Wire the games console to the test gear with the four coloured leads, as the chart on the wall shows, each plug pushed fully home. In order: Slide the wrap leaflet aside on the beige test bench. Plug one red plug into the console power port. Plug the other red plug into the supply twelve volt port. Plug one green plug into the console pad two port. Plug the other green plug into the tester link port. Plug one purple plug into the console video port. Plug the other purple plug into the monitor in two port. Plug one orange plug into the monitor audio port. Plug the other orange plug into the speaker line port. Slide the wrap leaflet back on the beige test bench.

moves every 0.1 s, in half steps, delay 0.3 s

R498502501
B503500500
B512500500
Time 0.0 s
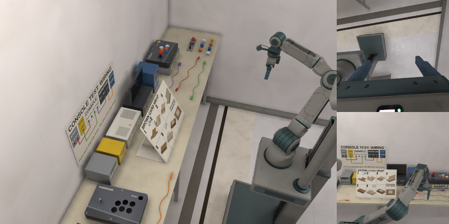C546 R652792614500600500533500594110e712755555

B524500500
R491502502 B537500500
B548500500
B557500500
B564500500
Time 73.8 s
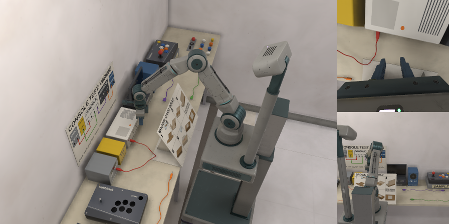C546 R465836557500600499495501600035e539729562

R537500591502476499500
R540498589500474500500
R541498590500474500500
R540500594501474502500e537508550
R538500593501476502500e537512550
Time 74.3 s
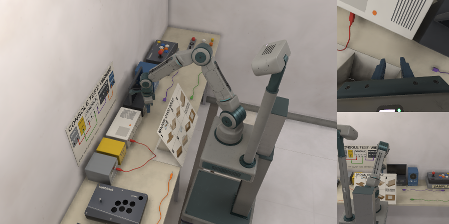C546 R474836582501600499473501596035e547729573

R540500592500476500500
R540500589502474499500
R542502588502474499500
R543502586500474500500
R548504585500472500500
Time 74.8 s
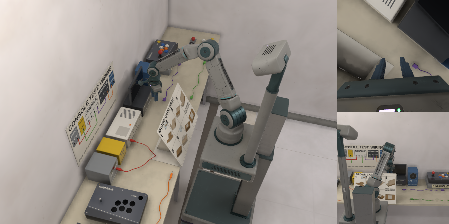C546 R484836606500600499452501588035e556731584

R556508586501468502500
R563510585501466502500
R573514585500466500500
R578516578502468499500
R582522567502468499500e556520539
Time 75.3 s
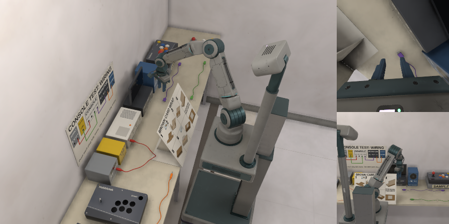C546 R494836626501600499434501575035e562734591

R583522556501466502500
R580526540500468500500
R575530524500472500500
R570538509502478499500
R571548501501484502500
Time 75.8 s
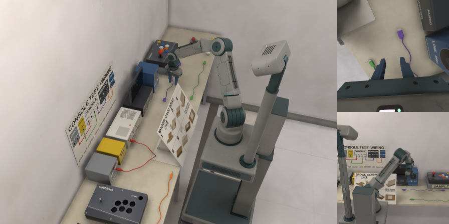C546 R516841647500600500413501550035e578738602

R574562495500488500500
R576572491500490500500
R568568488500492500500
R555556485500492500500
R538538486
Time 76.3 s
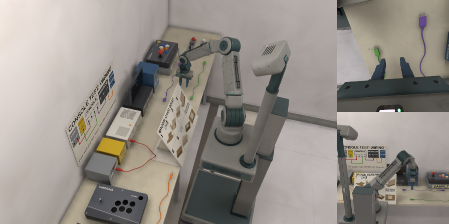C546 R534854649501600500406501535035e588740605

R522526489
hold
R505504496
hold
hold
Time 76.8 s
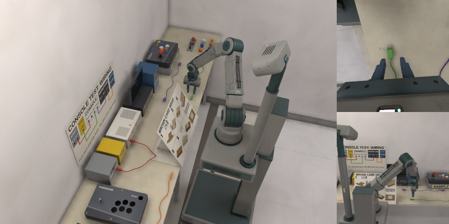C546 R544865647501600500405501530035e591742607

hold
hold
R502498496
R503498495
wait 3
R502504499
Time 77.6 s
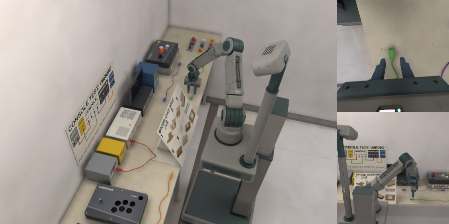C546 R545864646501600500405501530035e591742606

R502506499
R500510497
R500516497501498502500
R502522496
R503528497500498500497
R503530497
R503530497502500499497
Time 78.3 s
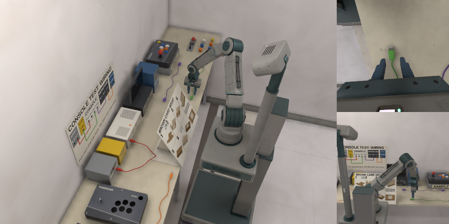C546 R545866646501600500405501530035e591743607

R503524497
R502520496
R502514496
R500510497
hold
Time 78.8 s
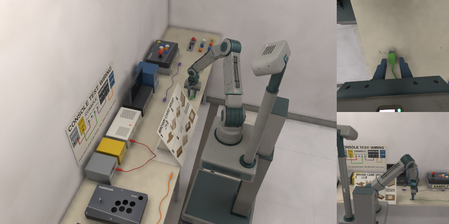C546 R545874646501600500404501530030e588747610

hold
hold
R503500497500500500493
hold
hold
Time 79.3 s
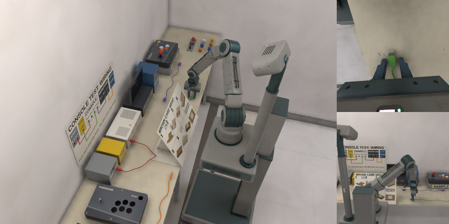C546 R545875646501600500404501530030e588748611

hold
R500500497500500500494
hold
R500500497500500500497
hold
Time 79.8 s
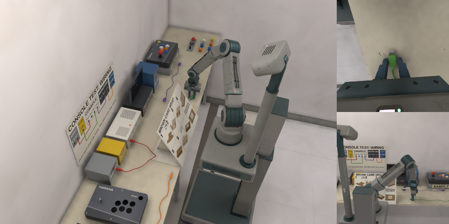C546 R545875646501600500404501530018e588748611

R500502497501500502491
R502502499501500502491
R502500499500500500492
hold
hold
hold
